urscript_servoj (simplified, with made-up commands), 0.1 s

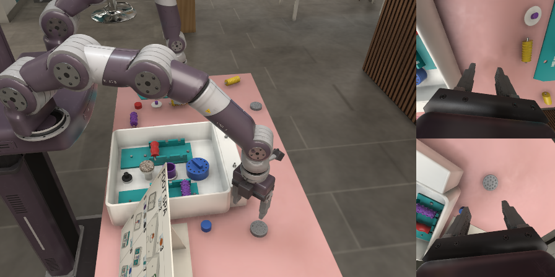R joints 17 63 16 53 0 48 118, 566 -347 914, 0 0 -100, 71 -71 0, 70. L joints 0 50 1 118 3 10 -20, 412 185 916, 0 -1 -100, 30 95 -1, 46. Torso joints 805. Base. Camera 383 -887 1637, 10 75 -66, 99 -13 0
right: servoj([0.3027, 1.1038, 0.2776, 0.9277, 0.0016, 0.8304, 2.0524])
right: rq_move(65)
left: servoj([-0.0033, 0.8787, 0.0239, 2.0608, 0.0475, 0.1794, -0.3501])
left: rq_move(132)
set_torso([0.805])
set_base([0.000, 0.000, 0.0000])

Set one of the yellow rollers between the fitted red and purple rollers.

left: servoj([0.1202, 0.9045, 0.0331, 2.0296, -0.0025, 0.1748, -0.3022])
set_base([0.000, 0.000, -0.0004])
